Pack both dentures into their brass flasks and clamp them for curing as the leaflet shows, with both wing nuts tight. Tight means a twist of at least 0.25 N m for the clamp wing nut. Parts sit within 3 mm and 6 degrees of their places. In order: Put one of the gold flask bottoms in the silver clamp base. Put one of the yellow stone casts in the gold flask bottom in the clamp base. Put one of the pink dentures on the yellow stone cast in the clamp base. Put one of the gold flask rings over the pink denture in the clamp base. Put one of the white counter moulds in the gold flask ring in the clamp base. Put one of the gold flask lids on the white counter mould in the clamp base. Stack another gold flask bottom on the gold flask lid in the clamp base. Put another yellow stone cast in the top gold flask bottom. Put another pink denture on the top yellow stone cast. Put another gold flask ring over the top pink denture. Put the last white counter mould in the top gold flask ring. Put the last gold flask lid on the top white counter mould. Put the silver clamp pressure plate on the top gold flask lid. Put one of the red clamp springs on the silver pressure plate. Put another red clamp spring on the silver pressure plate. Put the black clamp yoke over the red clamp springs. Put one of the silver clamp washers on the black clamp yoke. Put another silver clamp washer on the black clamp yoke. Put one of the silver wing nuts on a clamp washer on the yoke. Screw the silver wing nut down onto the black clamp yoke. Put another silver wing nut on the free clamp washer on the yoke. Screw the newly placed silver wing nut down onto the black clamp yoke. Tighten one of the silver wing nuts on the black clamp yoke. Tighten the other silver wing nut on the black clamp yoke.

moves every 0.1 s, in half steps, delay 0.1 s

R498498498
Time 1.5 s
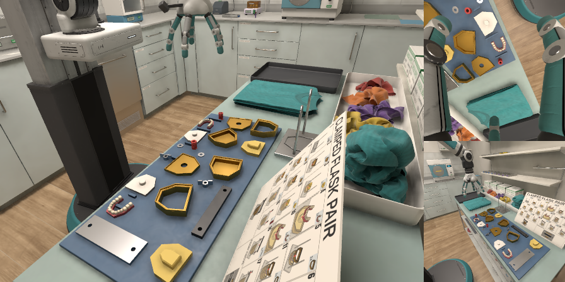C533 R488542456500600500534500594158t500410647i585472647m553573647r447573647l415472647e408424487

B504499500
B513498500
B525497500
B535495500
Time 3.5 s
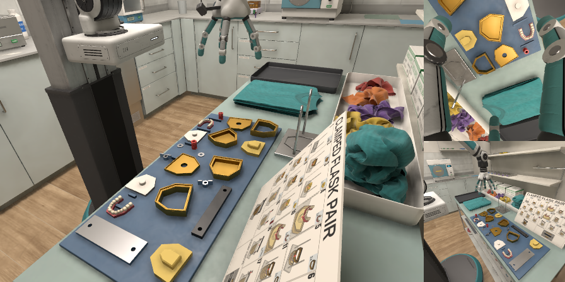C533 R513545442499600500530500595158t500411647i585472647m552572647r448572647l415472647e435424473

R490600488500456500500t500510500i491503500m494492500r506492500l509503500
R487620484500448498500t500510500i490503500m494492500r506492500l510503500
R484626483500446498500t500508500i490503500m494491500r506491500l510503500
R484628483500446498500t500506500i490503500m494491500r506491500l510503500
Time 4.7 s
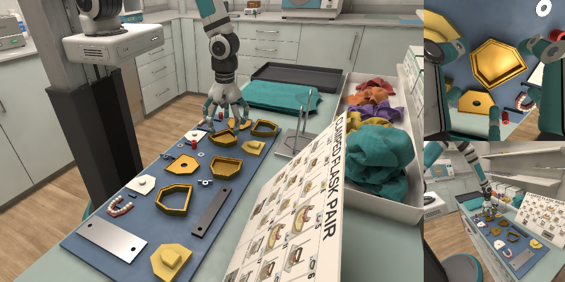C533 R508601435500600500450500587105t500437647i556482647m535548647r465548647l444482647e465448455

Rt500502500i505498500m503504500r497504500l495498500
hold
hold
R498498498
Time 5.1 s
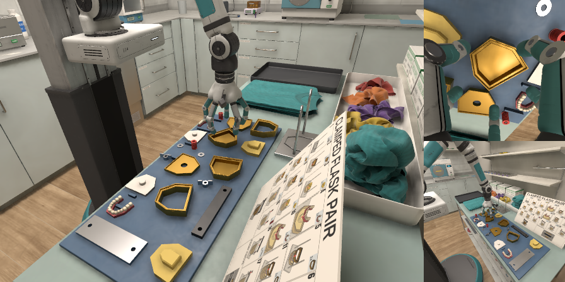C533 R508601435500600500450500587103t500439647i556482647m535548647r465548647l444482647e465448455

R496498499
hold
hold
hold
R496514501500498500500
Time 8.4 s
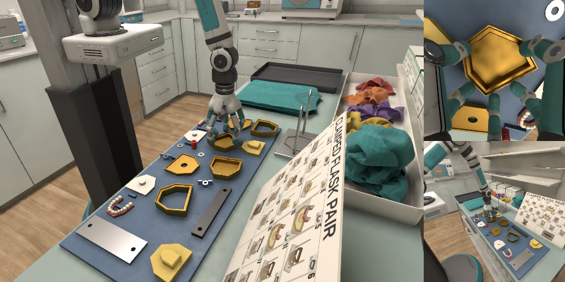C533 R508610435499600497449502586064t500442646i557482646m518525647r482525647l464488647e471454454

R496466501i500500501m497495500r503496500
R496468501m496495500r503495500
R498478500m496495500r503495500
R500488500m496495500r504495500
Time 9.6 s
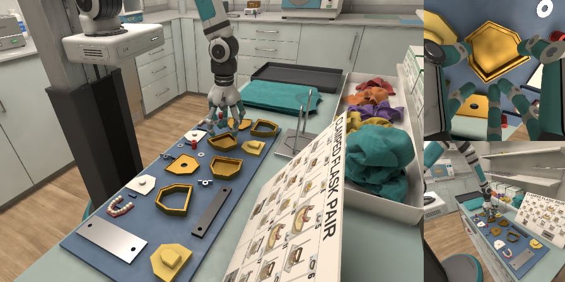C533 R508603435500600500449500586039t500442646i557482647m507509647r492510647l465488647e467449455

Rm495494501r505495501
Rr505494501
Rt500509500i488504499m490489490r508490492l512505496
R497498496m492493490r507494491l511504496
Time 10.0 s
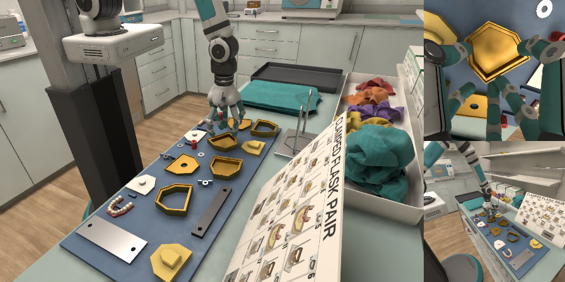C533 R508603435500600500449500586034t500442646i557482647m506505650r493506650l465488647e466449455

R498496488500502500500t500504500i494502499m506513499r493514499l497500499
R497496482t500494500i506498500m522536504r478535503l477492502
R496496480500502500500t500490501i511497501m528543503r472544503l470490503
R497496482500502500500t500492500i509497500m522534500r477535500l476492501
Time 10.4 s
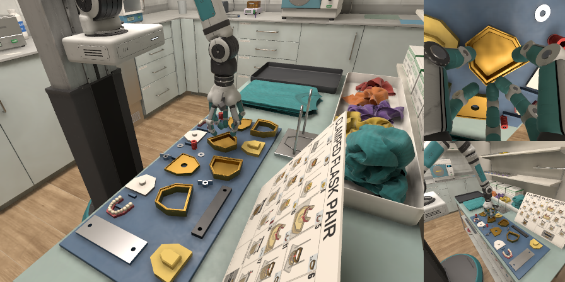C533 R507602433500600500450500586040t500448646i548484646m510511647r489512647l466489645e466449454

R497494482500502498500t500496500m515523497r486522498l487496500
R497496486500502498500r494511498
R497498493500502500500
hold
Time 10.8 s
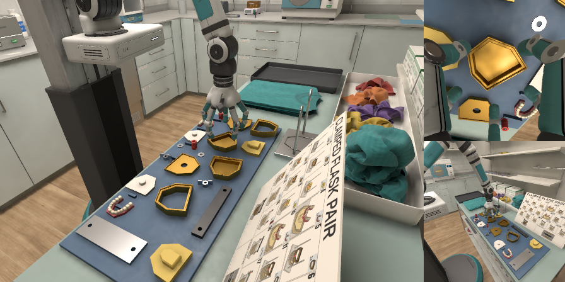C533 R507602429500600500451500587101t500440647i557481646m534546647r466547647l443482647e465449452

R498498500
hold
hold
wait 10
R498514498
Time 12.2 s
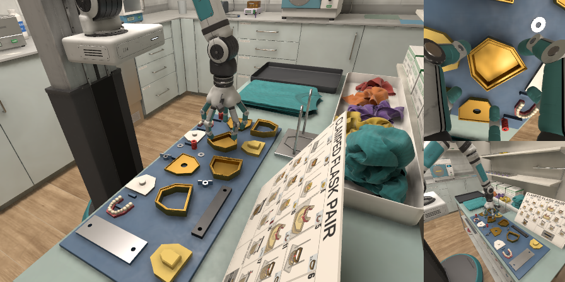C533 R507602429500600500451500587104t500440647i557481646m535548646r465549647l443481647e465449452

R499528496500498500500
R499540496
R500542498
R498534500
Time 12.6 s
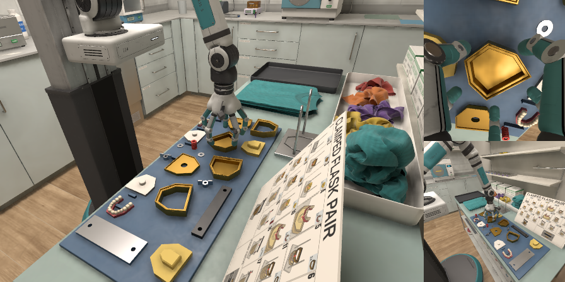C533 R507608429499600500450500587104t500440647i557481646m535548646r465549647l443481647e468453450

R498520500t500502500i498501500m499498500r501498500l502500500
R498510500t500505500i495502500m497496500r503496500l505501500
hold
Rt500505500i495502500m497496500r503496500l505502500
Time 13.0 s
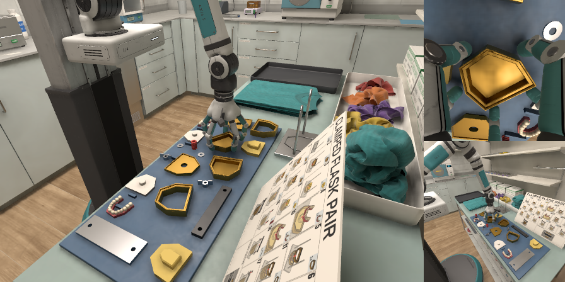C533 R507613429500600500451500587099t500443647i555482646m534546646r466547647l445482647e471457449

Rt500505500i495501500m497496500r503496500l505502500
Rt500505500i495501500m500500501r503496500l505502500
Rt500505500i495501500m500501500r503496500l505502500
Rt500501500i499500500m499499500r500499500l501500500
Rt500509498i488504498m491487497r507489498l512504497
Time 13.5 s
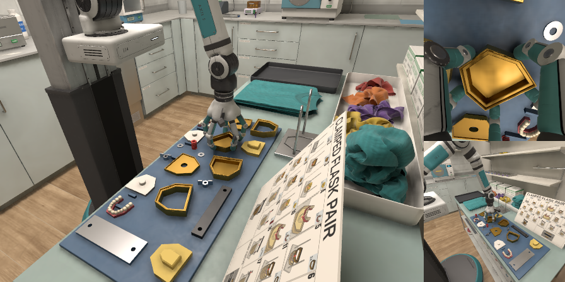C533 R507613429500600500451500587093t500448647i550484646m533546647r469544647l450484647e471457449

Rt500517496i476508494m484477494r515478494l524508494
Rt500524494i468511490m480471490r520471490l532510490
Rt500523494m483473491r518473490
Rm486473491r514473491l530511490
Rm488473492
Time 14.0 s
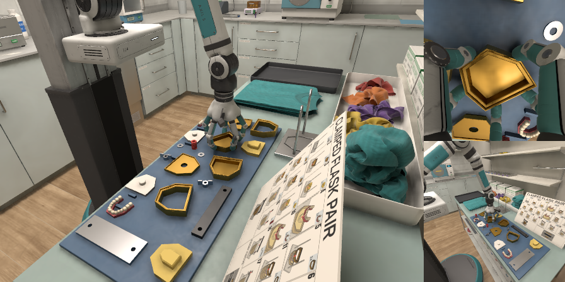C533 R507613429500600500451500587085t500449646i548484646m527543646r473542646l453484646e471457449

Rm489472492r512472491
hold
Ri470512490m490471491r511472491
R498498498
Rm491471491r510471491
R498494498
R498488498
R498478500m492470491r509470491l529512490
R498470500
R498462500i470513490m493469491r508470491
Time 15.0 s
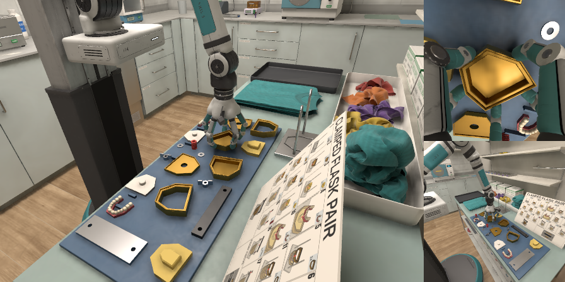C533 R507610429500600500451500587085t500449646i548483646m528542646r473542646l453484646e470456449

R498460500
R498466500m493469491r507469491
R500474500
Rm494468491r506469491
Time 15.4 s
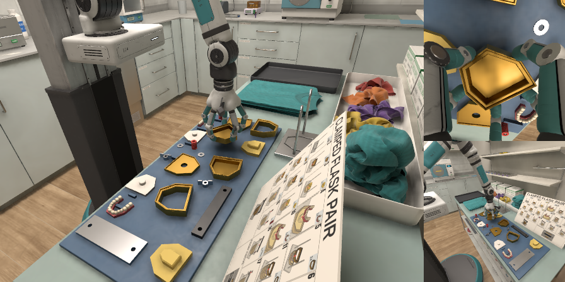C533 R507604429500600500451500587085t500449646i548483646m528542646r473542646l453484646e466451451

hold
hold
R498494498i471514490m495468491r505468491
R500494500500502500500
R508496500500512500500m496468491r504468491l529513490
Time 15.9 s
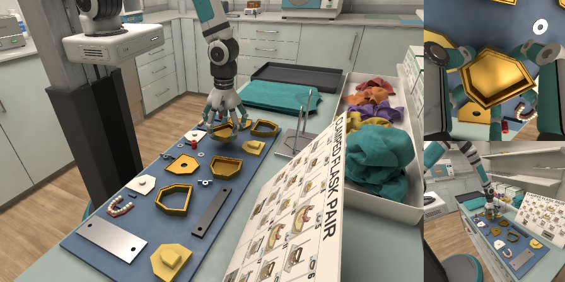C533 R507603429500600500450500587085t500449646i548483646m528542646r473542646l453484646e466450452

R520498500500526498500
R542496498500550498500i471515490m497467491
R561496499500574498500
R575498498500588498500m498467491r503467491
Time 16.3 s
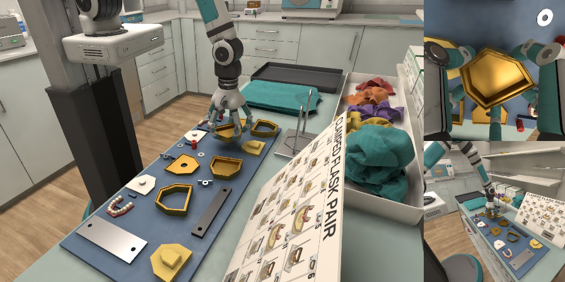C533 R512603429500600500470500595085t500448646i548483646m528542646r472542646l453483646e467452452

R579498499500594498500
R581498497500596498500
R581498497501598496500m498467491r502467491l529514490
R581498497501598496500
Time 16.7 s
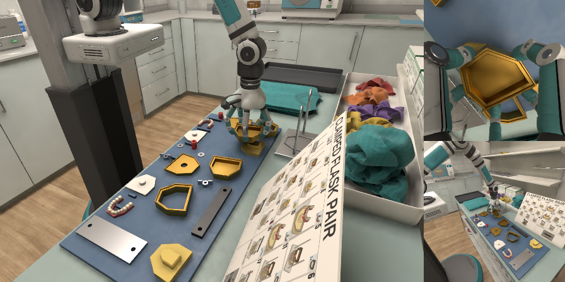C533 R529604428501600499537501593085t500448646i548483646m528542646r472542646l453483646e474459454

R581498499501598496500
R581498499502598498500
R579498497502596498500
R579498497501596496500
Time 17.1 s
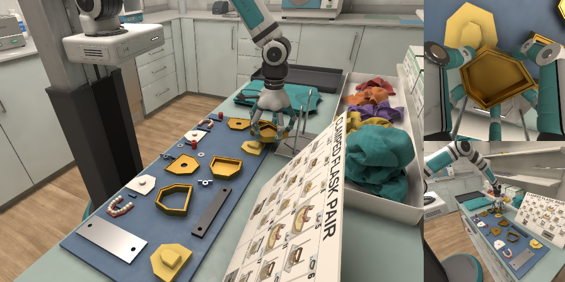C533 R547604428501600499590499544085t500448646i548483646m528542646r472542646l453483646e480468455

R579496497501596496500
R569496497501584496500
R557496499501570496500
R538496499502550498500
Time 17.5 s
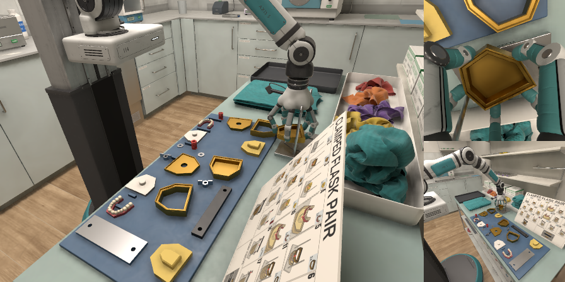C533 R564605427502600498597497478085t500448646i548483646m528542646r472542646l453483646e486480456

R522496498500530498500
R508496499500514498500
hold
hold
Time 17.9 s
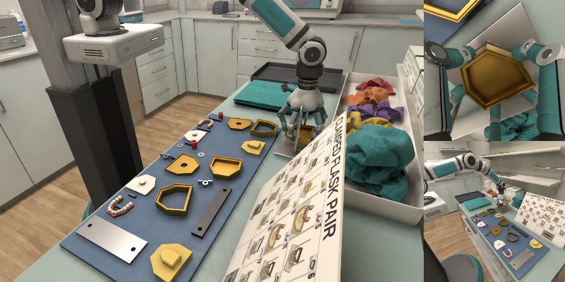C533 R571605427503600498588497453085t500448646i548483646m528542646r472542646l453483646e488486456

hold
R497508494497500493500
R495522493493500485500
R495524493i471516490r502467490
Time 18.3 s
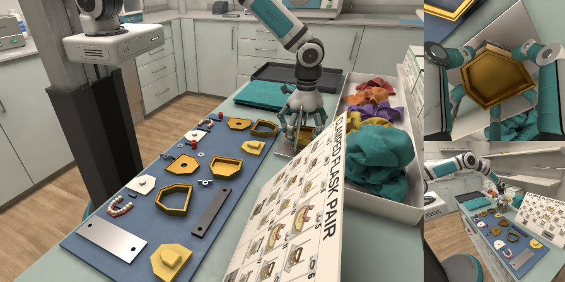C533 R571607427506600496588493453085t500448646i548483646m528542646r472541646l453483646e488485456

R495514497497500494500
R494506501
R493498503500500500500
R494500503503500506500
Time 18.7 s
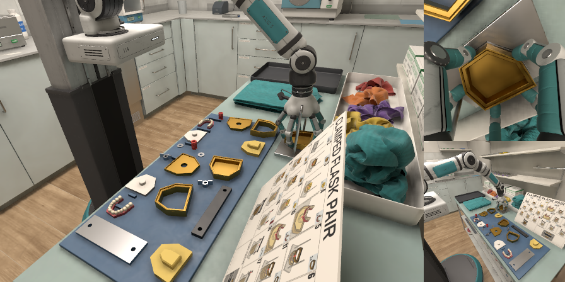C533 R570611426510599494588488453085t500448646i548483646m528542646r472541646l453483646e488485456

R498502500506500511500
R500502498507500513500
R500502498506500509500
R498500498503500506500
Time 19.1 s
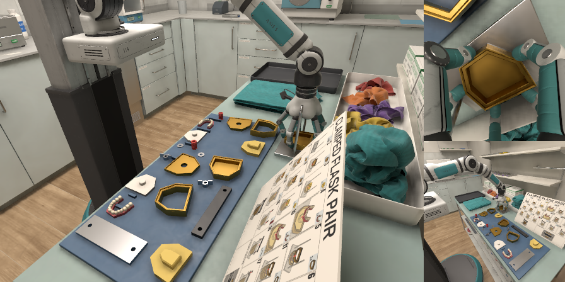C533 R570612426503600498588496453085t500448646i548483646m528542646r472542646l453483646e489489455

R498500498
hold
hold
R498500498t500518496i477511494m495474494r505474494l522511494
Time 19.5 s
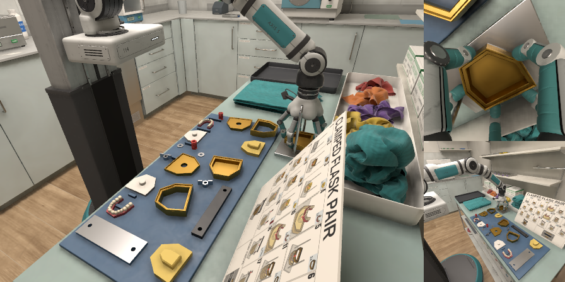C533 R570612426501600499588499453085t500448646i548483646m528542646r472542646l453483646e489492455

Rt500506499i492504499m498492499r502492499l508504499
Rt500499500i500500501m501500500r499500500l500500501
R498498500i501500500m501500500r499500500l499500500
Rt500499500m501500500r499500500
R498496500i500500499m501500500r499500500l499500500
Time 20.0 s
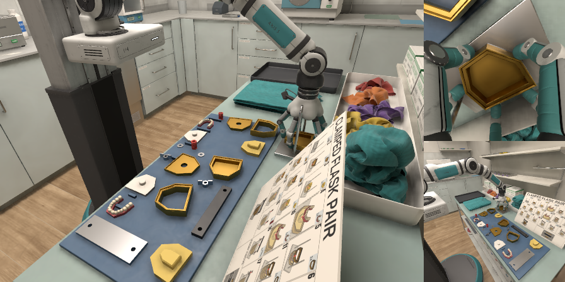C533 R570612426501600499588499453089t500446646i550482647m529544646r472544647l451482647e489493455

R498486498t500497500i502500500m502501500r497501500l498499500
R496476499t500493500i507499500m506505500r494505500l493498500
R487470505i508499500m507505500r493505500l493499500
R474470513t500502500i499501500m500497500r500497500l502502500
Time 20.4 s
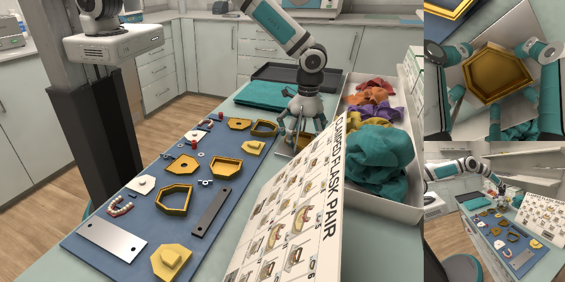C533 R570609426501600499588498453098t500442646i554482647m532547646r468546647l447481647e489490455

R448476528t500509500i492503500m495492500r505492500l508504500
R420482542t500512500i489504500m493490500r507490500l511504500
R398488544500494500500t500512500i489504500m493491500r507491500l511504500
R389490535500484502500t500511500i489504500m494491500r506491500l511504500
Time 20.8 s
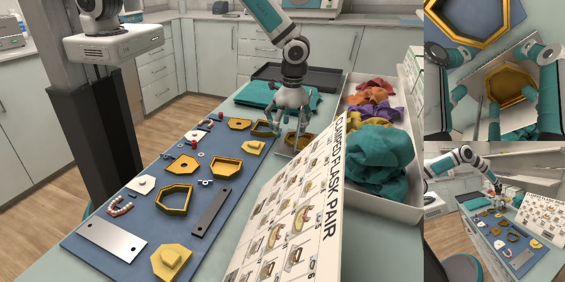C533 R557605433502600499589498454083t500450647i548484647m529540647r471540647l453485647e485476457

R394490502500462502500t500511500i489504500m493490500r507491500l511504500
R411488462501440504500t500511500i489504500m493490500r507490500l511504500
R433486437503432504500t500505500i495501500m497496500r503496500l506502500
R452486432503436504500t500505500i495501500m497496500r503496500l505501500
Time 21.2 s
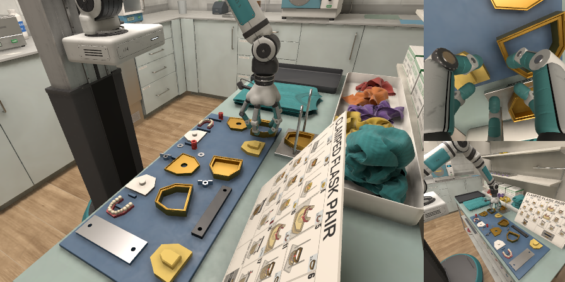C533 R537603431501600499599499485057t500463647i536489647m521530647r479530647l465489647e477461457

R469490445500450502500t500502499i497501499m498497499r502497499l504501498
R481492465498468502500t500508497i488504496m493490496r507490496l512504495
R491494483498484502500t500501500i499501500m499499500r501499500l501500500
R495496495500494500500t500503500i495502499m497496499r503496499l505502499
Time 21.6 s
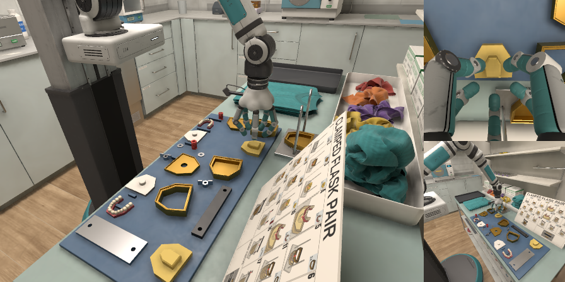C533 R531601421500600500599500517044t500469645i529491645m517524645r483524645l473491644e473459451

Rt500497502i504499502m503504502r497504502l494498502
Rl496499501
R500500500t500498501
R500510500
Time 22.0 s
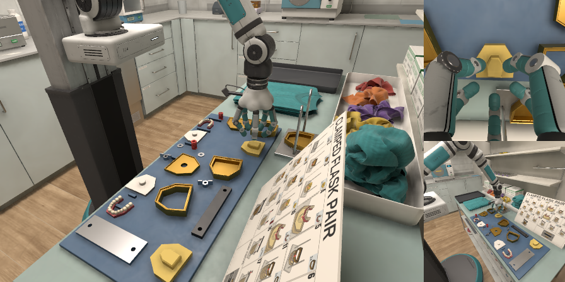C533 R531601421500600500598500518048t500467647i531490646m519526646r481526646l470490646e473459450

R500524500
R500536500
R500544500
R498536498
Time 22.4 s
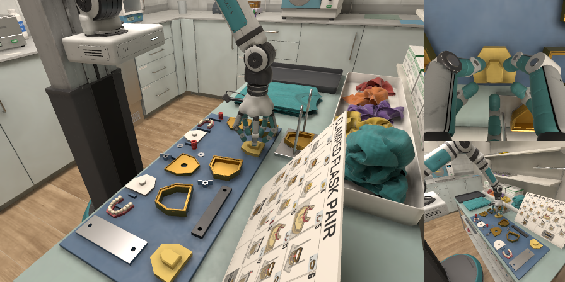C533 R531607421500600500598500518050t500467647i531490646m519527646r481527647l469490646e475463449

R496522499t500502500i499500500m500499500r501499500
R498510500t500505500i496501500m498497500r503496500l503501500
R500504500t500506500m497496500l504501500
Rt500506500i496501500r503496500
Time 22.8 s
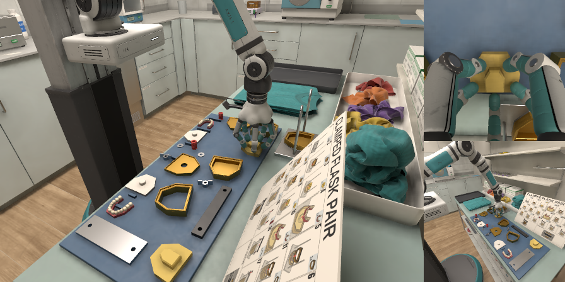C533 R531612421500600500598500518045t500470647i530490646m519525646r482525647l470490646e477467448

Rt500506500i496501500m497496500r503496500l504501500
Rt500505500i496501500m497496500r503496500l504501500
Rt500506500i496501500m497496500r503496500l504501500
Rt500500499i495502500m497496500r500499499l504501500
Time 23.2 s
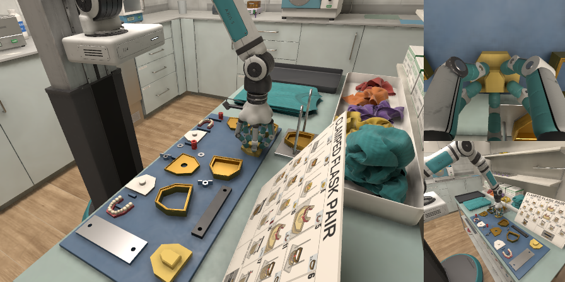C533 R531612421500600500598500518035t500475647i525492647m515521647r485521647l474492646e477467448

Rm497496500r500499499l504502500
Ri500500499m497496500l504502500
Ri501500499m497496500l504502500
Rm500500499l504501500
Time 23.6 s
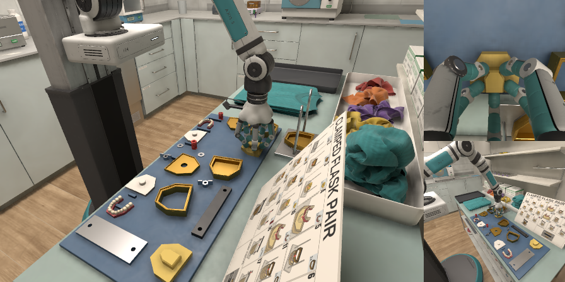C533 R531612421500600500598500518033t500474647i524492647m513517647r484521647l479493647e477467448

Rt500504499i494502498m496496497r504496498l504501498
Rt500508496i487504495m492490493r508490495l510503494
Rt500509496i486504494m491488493r508489494l512504493
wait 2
Rm492490494
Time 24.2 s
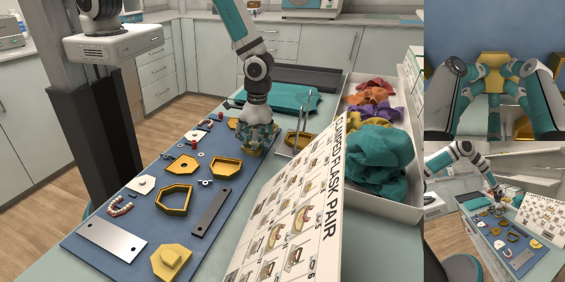C533 R531612421500600500598500518029t500476646i522493646m512516646r485519646l481493646e477467448

Rl510505495
R498494500
R498490500
R498480500
R498472500
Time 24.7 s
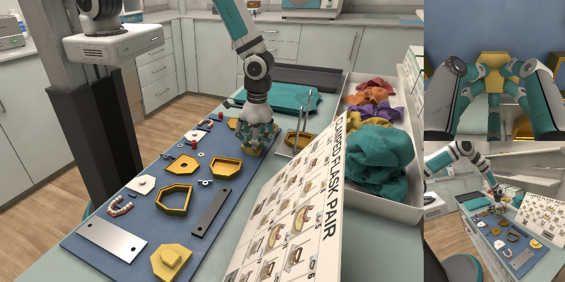C533 R531611421500600500598500518029t500476646i522493646m512516646r485519646l480493646e477467448

R498466498
R498466498t500509496i486503494m491489493r509489494l512506493
R498468500t500510495i484503492m489487491r510488492l514507491
R498476500t500512494i482504491m488486490r511486491l515508490
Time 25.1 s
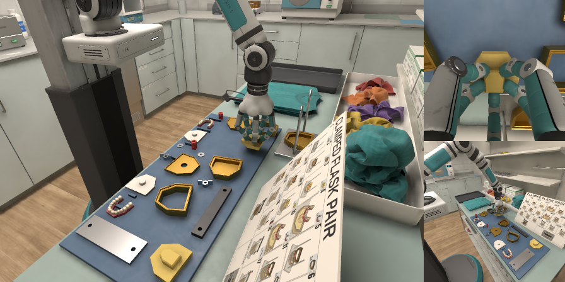C533 R531604421500600500598500518029t500476646i522493646m512516646r485519646l480493646e474462449

R500484500l515508491
Rt500511495
R498498500
hold
hold
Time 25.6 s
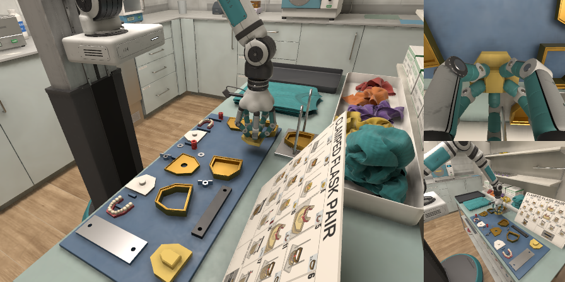C533 R531602421500600500598500518029t500477646i522494646m512516646r486519646l481493645e473460450

R502488500
R510472500
R525446503500502500500
R538422505
R544404506
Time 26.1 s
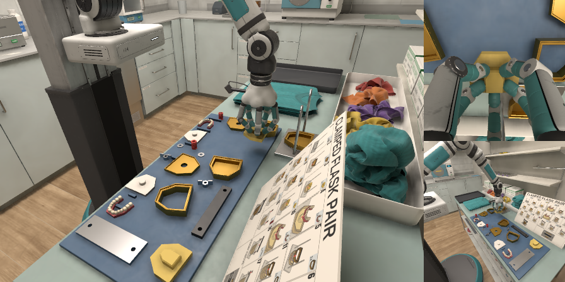C533 R534596421500600500598500518029t500477646i522494646m512516646r486519646l481493645e472458451

R550394507502502502500
R557394510
R565400510
R577418510
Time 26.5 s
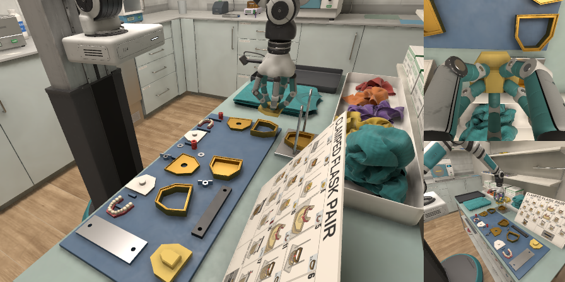C533 R545575423499600501599501516029t500477646i522494646m512516646r486519646l481493645e470452456

R590444512500502500500
R586484512
R571522511502502502500r510486492l514508492
R546564506
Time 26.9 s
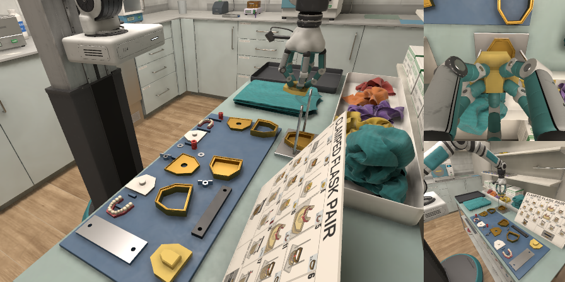C533 R564563425499600501599501515029t500477646i522494646m512516646r486519646l481493645e476460458

R525594501
R508610500500502498500
R500614500
R496604499i482503491m487487491l514509492
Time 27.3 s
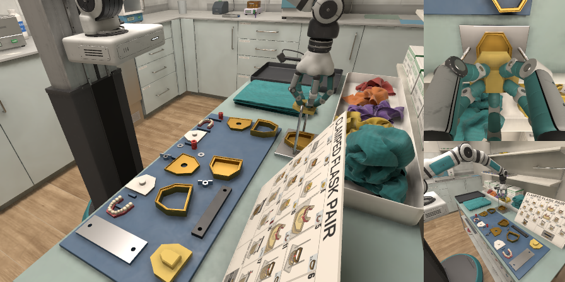C533 R571581426497600502599502514029t500477646i522494646m512516646r486519646l481494646e485476456

R496586499502500500500
R498558498
R498536498
R498516500
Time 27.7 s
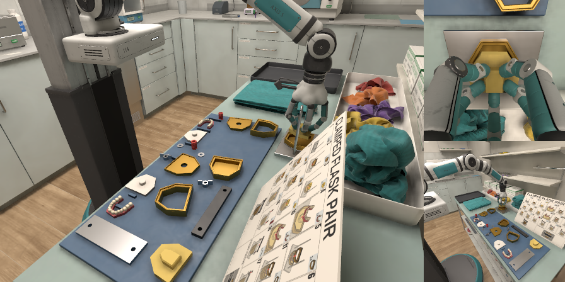C533 R571601426497600503599503514029t500477646i522494646m512516646r485519646l480494646e488488455

R496504501
hold
hold
R496502499494500489500
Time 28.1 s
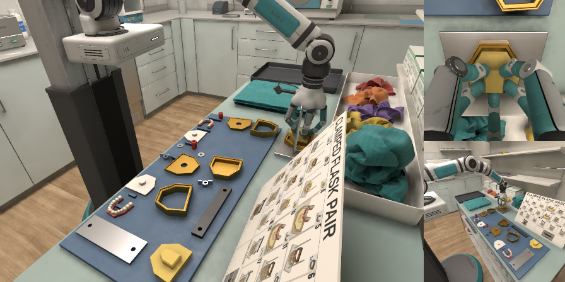C533 R571603426497600503599502514029t500477646i522494646m512516646r485519646l480494646e489489455

R496508501488500480500
R494512501491500485500
R496514501
R494510501
